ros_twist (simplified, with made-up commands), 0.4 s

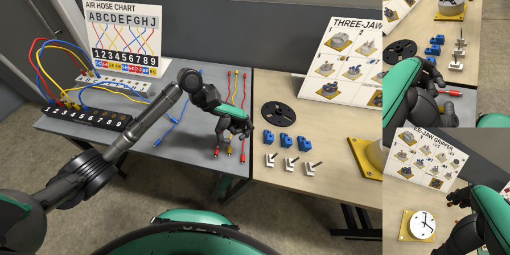R 296 -501 422, 1 0 -100, 86 -51 1, 96, tips 15 -12 123, 21 106 124, 4 106 125, -13 107 122, -28 104 102. L 345 -99 99, -46 -18 -87, -36 93 0, 14, tips 18 -27 106, 17 -67 108, 6 -43 74, -10 -40 66, -22 -39 59. Base. Head 5 48. Camera 127 6 473, 57 6 -82, 8 -100 -1

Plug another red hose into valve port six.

right_twist: {linear: {x: 0.000, y: 0.000, z: 0.000}, angular: {x: 0.00, y: 0.00, z: 0.00}}
right_gripper: {position: 0.096}
right_thumb: {thumb_x: 0.000, thumb_y: 0.000, thumb_z: 0.000}
right_index: {index_x: 0.000, index_y: 0.000, index_z: 0.000}
right_middle: {middle_x: 0.000, middle_y: 0.000, middle_z: 0.000}
right_ring: {ring_x: 0.000, ring_y: 0.000, ring_z: 0.000}
right_little: {little_x: 0.000, little_y: 0.000, little_z: 0.000}
left_twist: {linear: {x: -0.027, y: -0.043, z: -0.098}, angular: {x: 0.01, y: 0.01, z: -0.25}}
left_gripper: {position: 0.014}
left_thumb: {thumb_x: 0.000, thumb_y: 0.000, thumb_z: 0.000}
left_index: {index_x: 0.000, index_y: 0.000, index_z: 0.000}
left_middle: {middle_x: 0.000, middle_y: 0.000, middle_z: 0.000}
left_ring: {ring_x: 0.000, ring_y: 0.000, ring_z: 0.000}
left_little: {little_x: 0.000, little_y: 0.000, little_z: 0.000}
cmd_vel: {linear: {x: 0.000, y: 0.000}, angular: {z: 0.000}}
head: {pan: 0.00, tilt: 0.00}
